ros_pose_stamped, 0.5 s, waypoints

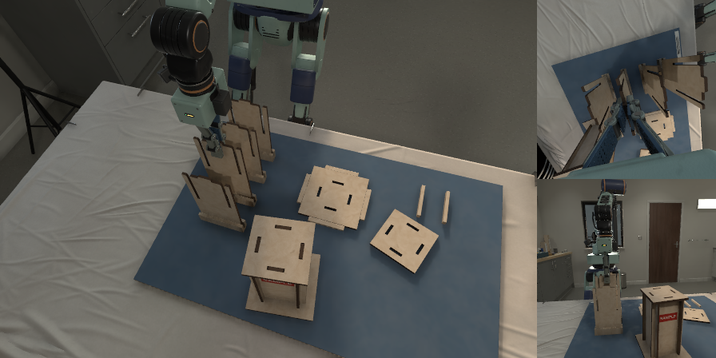R 623 116 236, 0 0 -100, -100 -2 0, 5. Base. Camera 1000 425 838, -47 -25 -85, -35 93 -8
pose: {position: {x: 0.6228, y: 0.1160, z: 0.2357}, orientation: {x: -0.715, y: 0.699, z: -0.001, w: 0.001}}
gripper: {position: 0.0050}
base: {forward: 0.0000, left: 0.0000, turn_left: 0.000}

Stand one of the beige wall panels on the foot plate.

pose: {position: {x: 0.6225, y: 0.1264, z: 0.2530}, orientation: {x: -0.719, y: 0.695, z: 0.001, w: 0.001}}
gripper: {position: 0.0003}
base: {forward: -0.0001, left: 0.0000, turn_left: 0.000}
